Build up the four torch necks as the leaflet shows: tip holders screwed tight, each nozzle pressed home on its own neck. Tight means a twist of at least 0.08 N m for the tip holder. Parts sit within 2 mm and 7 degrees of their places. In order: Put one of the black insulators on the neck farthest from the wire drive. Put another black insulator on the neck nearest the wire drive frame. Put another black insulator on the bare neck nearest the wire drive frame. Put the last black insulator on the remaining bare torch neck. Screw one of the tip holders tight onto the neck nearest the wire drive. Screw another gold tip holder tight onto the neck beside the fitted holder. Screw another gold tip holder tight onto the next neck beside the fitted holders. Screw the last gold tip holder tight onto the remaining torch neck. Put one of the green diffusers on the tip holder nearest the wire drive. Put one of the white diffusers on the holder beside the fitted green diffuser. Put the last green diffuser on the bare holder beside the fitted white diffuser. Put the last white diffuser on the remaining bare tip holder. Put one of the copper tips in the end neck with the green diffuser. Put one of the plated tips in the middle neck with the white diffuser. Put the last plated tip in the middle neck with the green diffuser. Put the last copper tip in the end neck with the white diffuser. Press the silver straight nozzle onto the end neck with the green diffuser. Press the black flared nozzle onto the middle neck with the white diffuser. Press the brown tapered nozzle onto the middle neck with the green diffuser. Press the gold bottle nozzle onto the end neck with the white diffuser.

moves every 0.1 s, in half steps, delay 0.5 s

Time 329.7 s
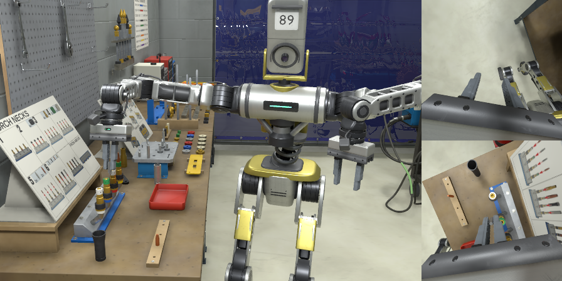C517 R420610536496596474401500515009e433566621 L591614513499600500428500569047e658549537

R500504500
hold
hold
hold
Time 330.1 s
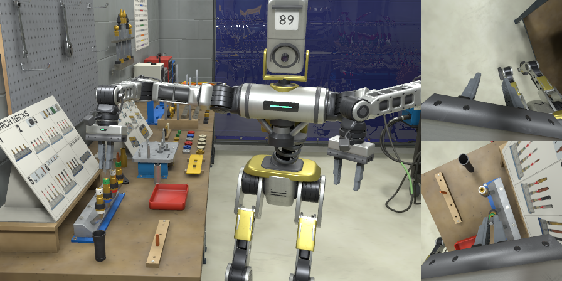C517 R418613538496596474401500515009e433567623 L591614513499600500428500569047e658549537

R500504500
R502508500
R502514500
R500518500
R500518500
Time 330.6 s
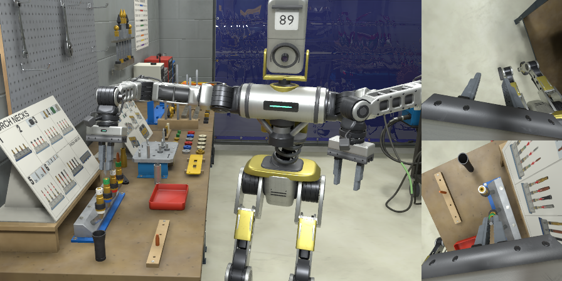C517 R418614538496597474401500515009e433567623 L591614513499600500428500569047e658549537

R500514500
R500508500
hold
hold
